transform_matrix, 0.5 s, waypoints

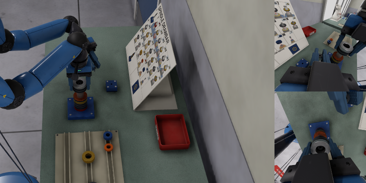R 450 159 1004, 0 0 -100, 100 1 0, 56. L 518 259 1019, 43 -83 -34, -89 -46 0, 14. Base. Camera 452 -1013 2175, 14 69 -71, 99 -13 6
right matrix: -0.014 1.000 0.000 0.450 1.000 0.014 0.002 0.159 0.002 0.000 -1.000 1.004; gripper: 0.056
left matrix: 0.157 -0.887 0.434 0.518 -0.301 -0.461 -0.835 0.259 0.941 0.000 -0.339 1.019; gripper: 0.014
base: 0.000 0.000 0.000

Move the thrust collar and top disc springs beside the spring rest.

right matrix: -0.014 1.000 0.001 0.450 1.000 0.014 0.003 0.158 0.003 0.001 -1.000 1.041; gripper: 0.046
left matrix: 0.156 -0.887 0.434 0.518 -0.301 -0.461 -0.835 0.259 0.941 0.000 -0.339 1.019; gripper: 0.000
